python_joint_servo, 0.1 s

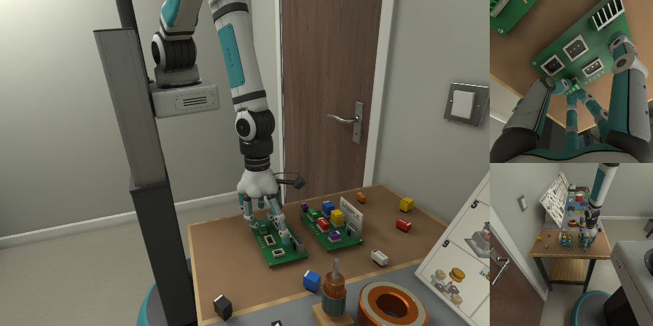R joints 76 45 119 -13 13 121, 156 -432 37, -3 -7 -100, -100 8 3, 8, tips 0 -12 146, 89 -29 145, 6 10 146, -6 10 146, -89 -29 145. Torso joints 830. Base. Camera -44 -975 458, 27 87 -40, 94 -33 -8
arm.servo_j([1.325, 0.791, 2.074, -0.218, 0.219, 2.104])
arm.gripper.move(0.008)
arm.move_thumb(0.000, -0.012, 0.146)
arm.move_index(0.089, -0.029, 0.145)
arm.move_middle(0.006, 0.010, 0.146)
arm.move_ring(-0.006, 0.010, 0.146)
arm.move_little(-0.089, -0.029, 0.145)
torso.move(0.830)
base.move(0.000, 0.000, 0.000)

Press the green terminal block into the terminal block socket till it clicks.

arm.servo_j([1.325, 0.787, 2.075, -0.217, 0.222, 2.102])
arm.gripper.move(0.000)
arm.move_thumb(0.000, -0.005, 0.141)
arm.move_index(0.089, -0.029, 0.146)
arm.move_middle(0.003, 0.003, 0.142)
arm.move_ring(-0.003, 0.003, 0.142)
